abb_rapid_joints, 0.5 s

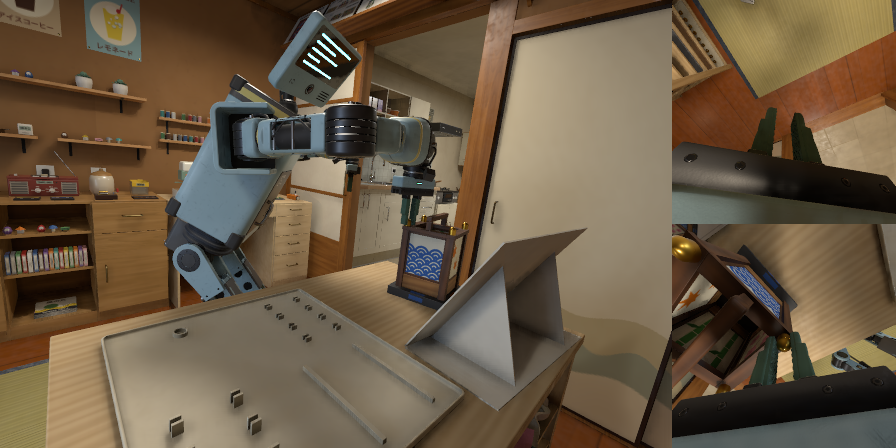R joints 121 49 -91 104 94 -91 -57, 503 -249 220, 0 0 -100, -93 -38 0, 17. L joints 108 86 -72 121 94 -98 35, 380 434 239, 0 0 -100, -1 100 0, 20. Torso joints 408. Base. Camera 265 -1092 360, 4 98 -19, 100 -2 9
T_ROB_R: MoveAbsJ [121.3,49.0,-91.4,104.0,93.8,-91.4,-57.1], vmax, fine, tool0;
T_ROB_R: g_MoveTo 17.0;
T_ROB_L: MoveAbsJ [107.6,86.3,-71.8,121.0,94.2,-98.4,35.3], vmax, fine, tool0;
T_ROB_L: g_MoveTo 19.9;
Set_torso [407.5];
Set_base [0.0,0.0,0.0];

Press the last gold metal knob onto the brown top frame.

T_ROB_R: g_MoveTo 29.0;
Set_base [-0.1,-0.1,0.0];
